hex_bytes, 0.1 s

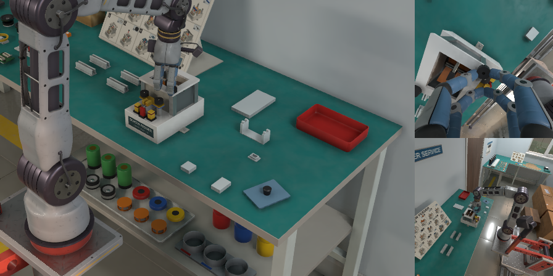R -94 947 1511, -8 100 0, -10 -1 -100, 17, tips 18 -16 147, 18 17 146, -18 5 142, -18 -5 142. Base. Camera 1100, 1 59 80, 100 -2 0

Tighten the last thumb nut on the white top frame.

80080080080180B820FB3800800800800800800800800800800800800800800800
